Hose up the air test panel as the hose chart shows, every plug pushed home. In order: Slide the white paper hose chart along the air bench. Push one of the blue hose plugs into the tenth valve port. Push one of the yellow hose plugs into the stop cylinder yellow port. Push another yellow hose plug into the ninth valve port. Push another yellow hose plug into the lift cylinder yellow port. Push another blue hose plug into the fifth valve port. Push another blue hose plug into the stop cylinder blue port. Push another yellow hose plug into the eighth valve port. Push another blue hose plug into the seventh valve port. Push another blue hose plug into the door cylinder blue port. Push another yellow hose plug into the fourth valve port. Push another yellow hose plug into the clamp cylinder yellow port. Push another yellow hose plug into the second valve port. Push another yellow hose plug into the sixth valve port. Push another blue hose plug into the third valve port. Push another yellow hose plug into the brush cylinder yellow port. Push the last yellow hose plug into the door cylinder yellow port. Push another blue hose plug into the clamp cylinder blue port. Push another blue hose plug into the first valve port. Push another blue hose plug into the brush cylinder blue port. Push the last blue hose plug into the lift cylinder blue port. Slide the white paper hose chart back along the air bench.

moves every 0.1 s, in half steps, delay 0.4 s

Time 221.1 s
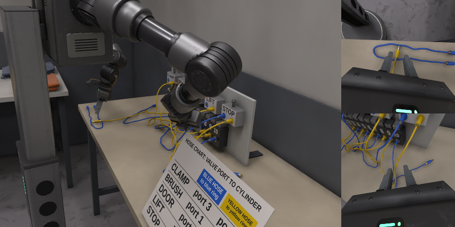C522 R524626526535571561587500451030e525545432 L406658640467594492476500597028e404549682

L500518502
hold
L500500500500500500473
L500500502
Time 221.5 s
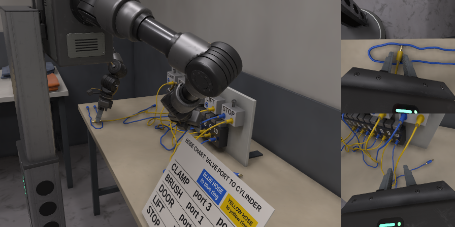C522 R524626526535571561587500451030e525545432 L407670639466594494481500598027e408557677

L501500504
hold
L498500500
hold
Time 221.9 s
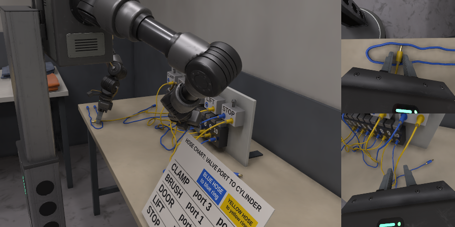C522 R524626526535571561587500451030e525545432 L407671639466594494481500598023e408559677

hold
hold
hold
L509474496500492500500
